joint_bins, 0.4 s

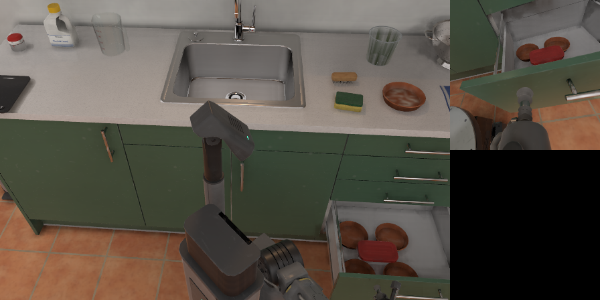R joints 104 80 50 113 2 34 -121, 390 -204 258, 61 63 -48, 72 -69 0, 40. Torso joints 143. Base. Camera -443 -373 1681, 43 54 -72, 77 -64 -1

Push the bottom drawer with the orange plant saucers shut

122 160 122 110 124 128 114 255 128 128 128 128
